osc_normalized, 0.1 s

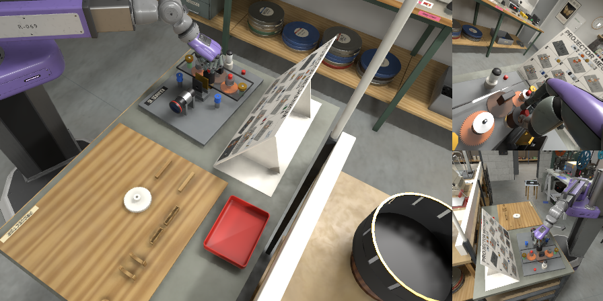R 367 594 99, 0 0 -100, 72 70 0, 8, tips 16 34 122, 23 57 122, 5 58 122, -8 28 69, -16 30 59. Base. Camera 1033 111 842, -42 37 -83, 59 80 6

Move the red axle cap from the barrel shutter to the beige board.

[0.000, -0.002, 0.012, 0.000, 0.000, 0.000, 1.00, 0.000, 0.006, -0.001, 0.000, 0.000, 0.000, 0.000, 0.000, 0.000, 0.000, 0.000, 0.000, 0.000, 0.000, 0.000, 0.000, 0.000, 0.000]
